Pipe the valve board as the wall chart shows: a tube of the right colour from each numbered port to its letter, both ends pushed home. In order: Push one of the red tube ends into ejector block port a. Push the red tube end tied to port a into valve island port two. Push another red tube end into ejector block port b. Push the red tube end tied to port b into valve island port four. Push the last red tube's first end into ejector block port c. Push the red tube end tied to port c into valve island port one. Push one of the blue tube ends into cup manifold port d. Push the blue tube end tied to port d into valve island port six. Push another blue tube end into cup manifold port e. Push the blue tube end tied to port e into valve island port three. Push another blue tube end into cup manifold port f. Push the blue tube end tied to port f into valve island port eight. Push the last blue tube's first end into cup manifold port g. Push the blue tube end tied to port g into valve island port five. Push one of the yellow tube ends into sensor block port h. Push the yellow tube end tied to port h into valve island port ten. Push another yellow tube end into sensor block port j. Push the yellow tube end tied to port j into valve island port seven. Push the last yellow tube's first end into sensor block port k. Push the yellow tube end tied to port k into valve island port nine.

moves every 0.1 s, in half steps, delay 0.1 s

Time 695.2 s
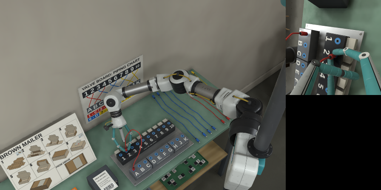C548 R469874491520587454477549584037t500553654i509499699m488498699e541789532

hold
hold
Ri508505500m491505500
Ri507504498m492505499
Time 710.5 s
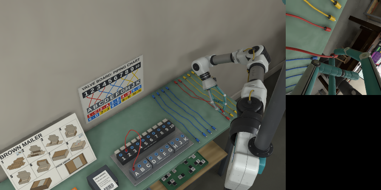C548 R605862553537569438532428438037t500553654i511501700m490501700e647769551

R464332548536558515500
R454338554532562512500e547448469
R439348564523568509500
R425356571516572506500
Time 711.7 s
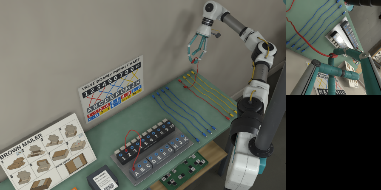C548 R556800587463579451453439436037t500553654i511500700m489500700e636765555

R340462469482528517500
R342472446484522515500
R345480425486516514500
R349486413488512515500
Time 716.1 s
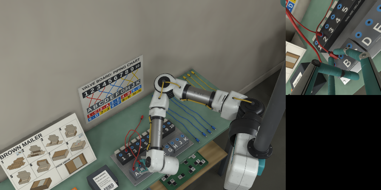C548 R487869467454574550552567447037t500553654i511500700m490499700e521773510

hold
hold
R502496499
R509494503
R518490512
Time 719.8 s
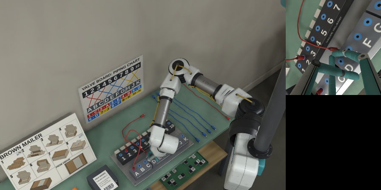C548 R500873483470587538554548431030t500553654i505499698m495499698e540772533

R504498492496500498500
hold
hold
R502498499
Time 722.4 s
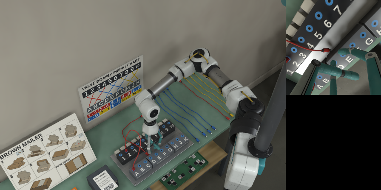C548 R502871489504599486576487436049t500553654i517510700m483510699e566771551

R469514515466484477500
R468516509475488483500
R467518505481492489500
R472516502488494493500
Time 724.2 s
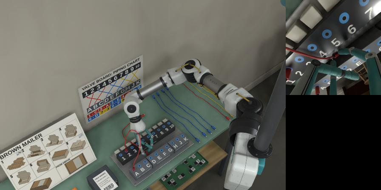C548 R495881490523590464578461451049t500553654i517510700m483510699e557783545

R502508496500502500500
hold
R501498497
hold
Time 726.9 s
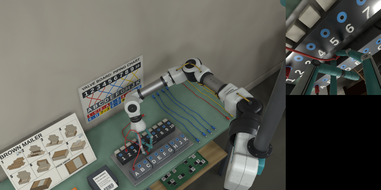C548 R496877491522591464577461450039t500553654i511507701m490506701e559780547

R547416462518508517500
R558424435529512526500
R556436418537514533500
R540452404543516539500
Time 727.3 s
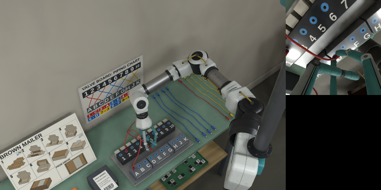C548 R501865486513595472578473444039t500553654i511507701m490506701e565773551

R523466401544518541500
R502480405544518541500e399446442
R481490414544518541500
R462498429542518542500
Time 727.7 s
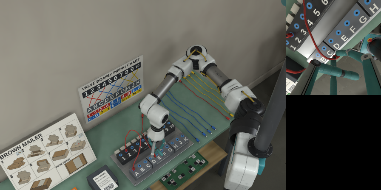C548 R504859471485599500574511433039t500553654i510507701m490506701e551761543

R451508441538518539500
R446520462532514534500
R449530481525510527500e428512423
R458536502515506516500
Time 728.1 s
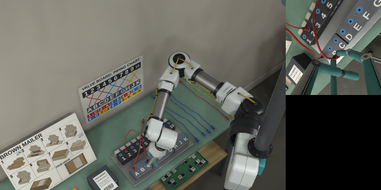C548 R494861463466591523562540433039t500553654i510507701m490506701e532760525

R470536513
R481532518
R486526514
hold
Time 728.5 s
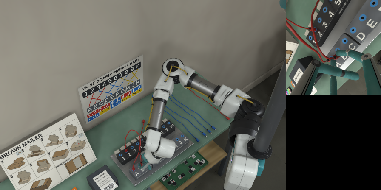C548 R489866465462588528558547433039t500553654i510507701m490506701e530763523

R497506502
hold
hold
hold
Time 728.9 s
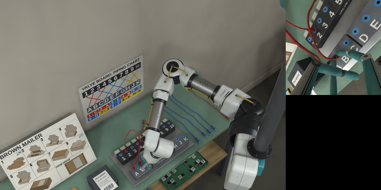C548 R488868467462588528558547434039t500553654i510507701m490506701e531764524

R498498501
R495500503
R494502506499500503500
R494504506
R497506502
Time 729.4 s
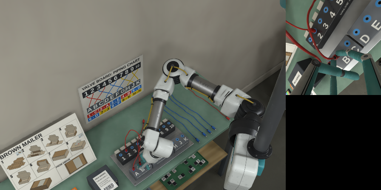C548 R487869468461588528558547433039t500553654i510507701m490506701e531764525

R499508498
R501508497
R501508497
R501506497
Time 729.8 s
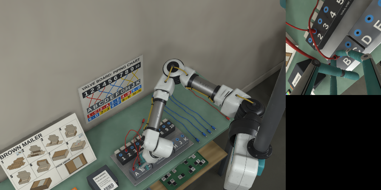C548 R486870468461588528558547433039t500553654i510507701m490506701e531765525

R501506497
hold
hold
hold
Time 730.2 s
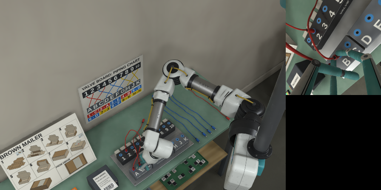C548 R486871468461588528558547433039t500553654i510507701m490506701e531766525

R503502498501500502500
R503504498501500504500
hold
hold
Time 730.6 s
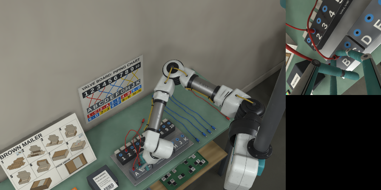C548 R486872468459587528557548434039t500553654i510506701m490506701e531767525

hold
R502502496
R502504496
hold
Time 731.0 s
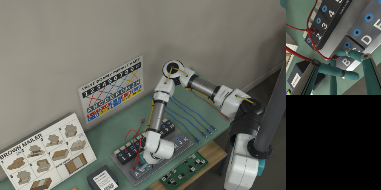C548 R486872468459587528557548433038t500553654i510506700m490506701e531767525

hold
hold
R502504499
R501506497
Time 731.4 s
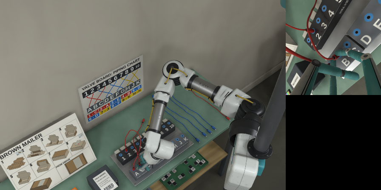C548 R487872468459587528557548433038t500553654i510505700m490505701e531767525

hold
hold
hold
Ri505503500m495503500
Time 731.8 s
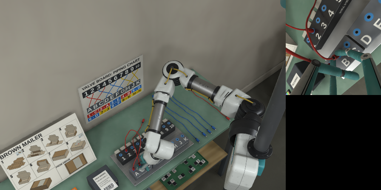C548 R486872468459587528557548433038t500553654i510505700m490505701e531767524

Ri509505500m491505500
Ri509506500m491506500
Rm495503500
Ri499500500m501500500
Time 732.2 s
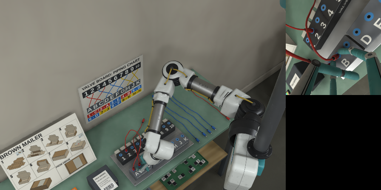C548 R486873468459587528557548433051t500553654i518510700m481510701e531768524

Ri497499500m504498499
R502498499i496498500
Ri498499500
hold
hold
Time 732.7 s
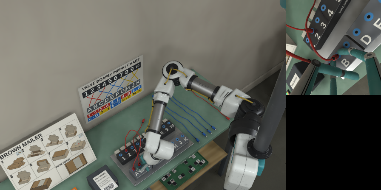C548 R487873468459587528557548433046t500553654i515509700m484509700e531768524

R499488496502500492500
R497478495502500482500
R494468494501500476500e498474494
R494470494501500476500e499474498
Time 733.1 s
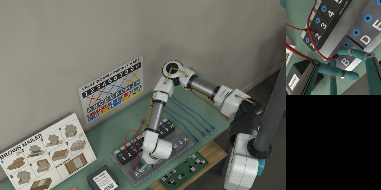C548 R487871468466590528561544434046t500553654i515509700m484509700e531765524

R497478495e500480500
hold
R501494497501500497500
hold
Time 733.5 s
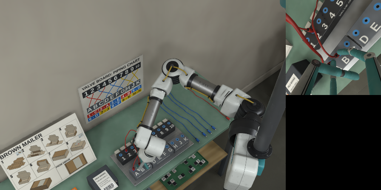C548 R486868467472592528564540434046t500553654i515509700m484509700e530763523

hold
R501498497
Ri492496500m508496500
hold
hold
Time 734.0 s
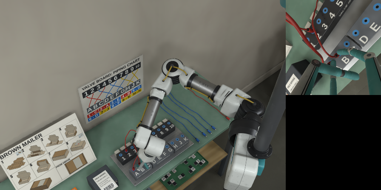C548 R486868467473592528564539434044t500553654i514508700m486508700e530763523

hold
Ri498498499m502499500
Ri496498499m503498499
Ri495497498m505498499
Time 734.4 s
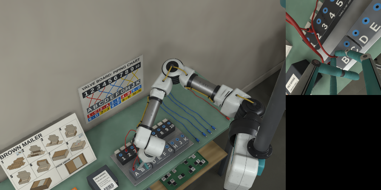C548 R486868467473592528564539434036t500553654i509504700m491505700e530763523

Ri494498498m506498498
Ri493498498m507498498
Ri492499497m508499497
hold
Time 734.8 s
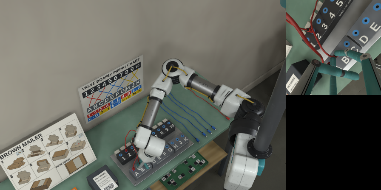C548 R486868467473592528564539434035t500553654i509504700m491504700e530763523

hold
R501502497
R502506499500498500500
R502508499
R502508499
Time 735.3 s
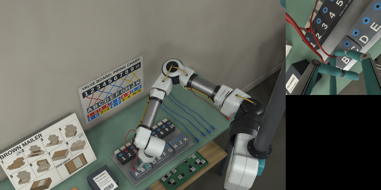C548 R486869467472592528564540434035t500553654i509503699m492503699e530763523

R502508499i498503500m501501500
R502508499i497505501m502503501
R503510498i495508501m503505501
R503510498i494510502m504507501
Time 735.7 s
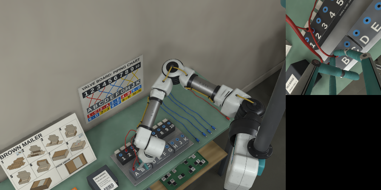C548 R486870467472592528564540434035t500553654i509502699m491503700e530764523

R503512498i493513502m506508501
R503514498i493514502m507509500
R503516498
R502516496
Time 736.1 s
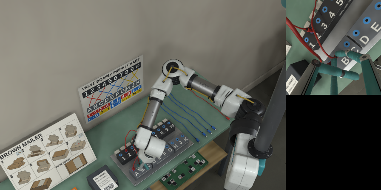C548 R486870468472592528564540434037t500553654i508506701m491507701e530764523

hold
hold
Ri498498498m501496499
R503514498499500498500i497496496m502494498
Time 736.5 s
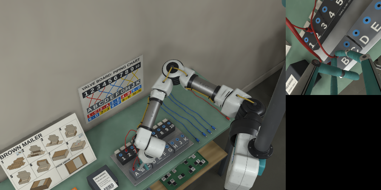C548 R486870467472592528564540434036t500553654i509505701m492506700e530764523

Ri497497496m503493497
Ri494501497m504497498
R500502500i492504499m505502499
R500494500i491508501m506508501
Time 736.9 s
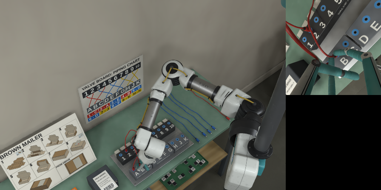C548 R487872467473592528564539434034t500553654i509501697m491499698e530765523

R500492500
R502494499
R502498496
hold
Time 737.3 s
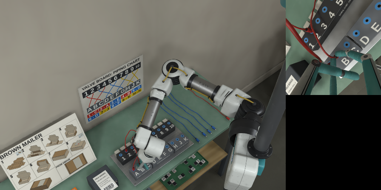C548 R486870468472592528564539434036t500553654i509506700m491505700e530764523

hold
Ri513507500m488507500
Ri511506499m489506499
Ri510506498m489505499
Ri504502500m495502500
Ri500499501m500500501
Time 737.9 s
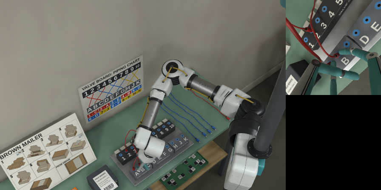C548 R486871467473592528564539434053t500553654i519513698m481511699e530764523

Ri498498501m502499500
Rm503498500
Ri498498500
hold
hold
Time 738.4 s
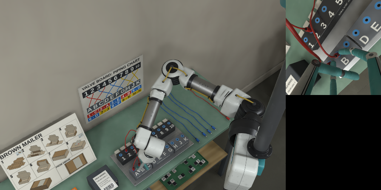C548 R486871467473592528564539434049t500553654i517510699m482510700e530764523

hold
R513480487
R526458473
R541426464501498497500
R550402467502492492500e507442500
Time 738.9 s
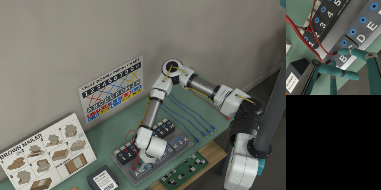C548 R489867465473592528564539434049t500553654i517510699m482510700e530763523

R557388506502480474500e537426531
R559388552503466457500e570432566
R554408596502454441500e591450583
R546432620502448434500e589478580
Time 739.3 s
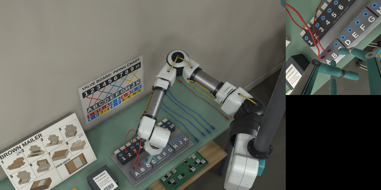C548 R499849467484595526578529444049t500553654i517510699m482510700e534752526

R532460628502446431500e568496558
R519480627504444430500e540506536
R507496623504444430500
R497508622504444430500
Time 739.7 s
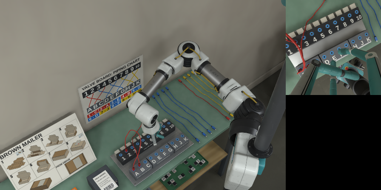C548 R506843490513595527596494472049t500553654i517510699m482510700e547750538

R487516619505444432500
R479526617505444432500
R474536613505442432500
R467544613505442432500
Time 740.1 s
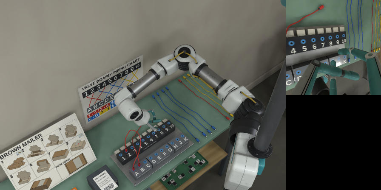C548 R505845511540584537590456503049t500553654i517510699m482510700e544753536

R460558613504442433500
R455570609505444435500
R453586603504446437500
R453596591504450445500
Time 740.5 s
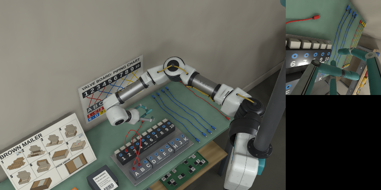C548 R499856534556561556556422529049t500553654i517510699m482510700e529766522

R458602574505460456500
R467602555503470469500
R477594537503480483500
R484584523
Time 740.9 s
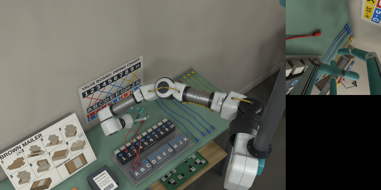C548 R493870545558548566532412535049t500553654i517510699m482510700e523780511

R489568512500492500500
R494552506
R498530504
hold
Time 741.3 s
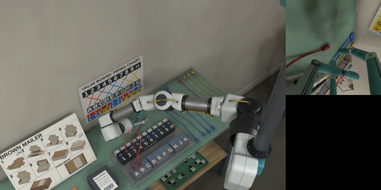C548 R491882548556547568529412537049t500553654i517510699m482510700e521793503

hold
hold
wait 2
R504504495
R504512495
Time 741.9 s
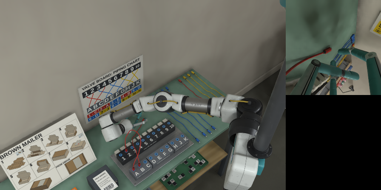C548 R490883548555547569530412537049t500553654i517510699m482510700e521793503

R507522496502498499500
R505524497
R505526497
R503522498
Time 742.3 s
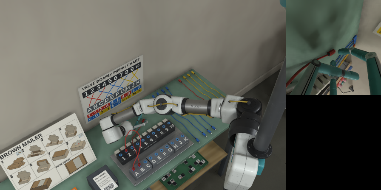C548 R491888548555546569529411536049t500553654i517510699m482510700e521798500

R502516499
R502512496
R501506497
hold
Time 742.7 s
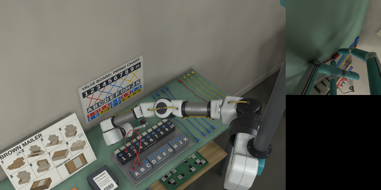C548 R491890548555546569529411536050t500554654i517510699m482510700e522800498

Rt500498501
R503500498t500497502
Rt500495503
hold
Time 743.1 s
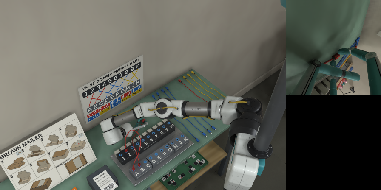C548 R491890548555547569529412537049t500554653i517510699m482510700e522800499

hold
Rt500496504i496497501m505498501
hold
Rt500497504i495497500m506497500
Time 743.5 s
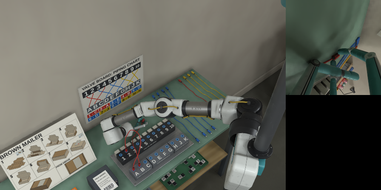C548 R491890548554548569530412537046t500553654i515509700m485509700e522800499

Ri493496499m507496499
Rt500499502
Ri493497499m508496498
Rt500500499i492497498m509495497
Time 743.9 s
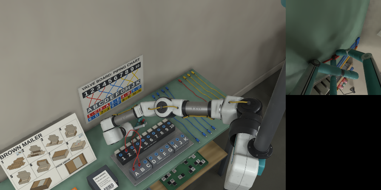C548 R491890548554547569530412537040t500553656i512506701m489507701e522800499

Rt500501497i491496498m510495496
Rt500501496i490496497
Ri489496496m510495496
Rt500499500
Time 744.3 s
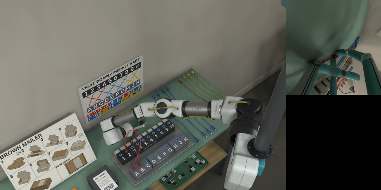C548 R491890548555547569529412537040t500555651i511506701m490506700e522800498

hold
hold
R502478496497496502500
R503452498493490504500e512432569
R504420499487480509500t500499503i495498499
